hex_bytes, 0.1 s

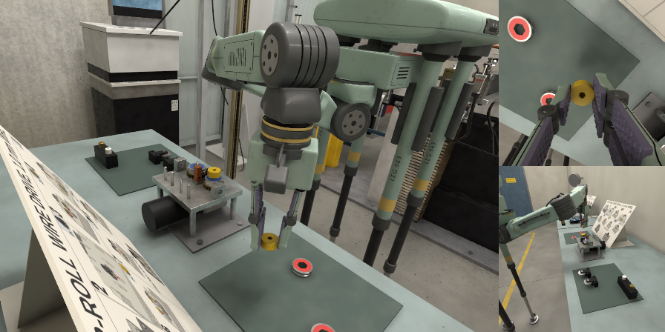R 57 276 359, 0 100 0, -98 0 20, 24. Base. Camera 390, 4 43 90, 100 -9 0

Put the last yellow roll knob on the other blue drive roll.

7268B177B7FE7FB735E57800800800
